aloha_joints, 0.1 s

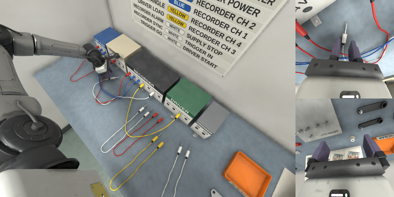R joints 8 84 -23 122 77 -81 35, 356 -446 957, 0 0 -100, 0 100 0, 94. L joints 34 94 -71 99 -83 40 -31, 351 589 876, 23 -13 -97, -52 -85 -1, 25. Torso joints 378. Base. Head 50 62. Camera 202 49 1509, 30 36 -88, 77 -64 0
[0.599, 1.642, -1.242, 1.727, -1.450, 0.693, -0.549, 0.27, 0.144, 1.461, -0.401, 2.136, 1.339, -1.416, 0.612, 1.00, 0.378, 0.000, 0.000, 0.000, 0.871, 1.081]

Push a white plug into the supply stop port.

[0.588, 1.623, -1.250, 1.710, -1.458, 0.674, -0.551, 0.27, 0.144, 1.461, -0.401, 2.136, 1.339, -1.416, 0.612, 1.00, 0.378, 0.000, 0.000, 0.000, 0.871, 1.081]
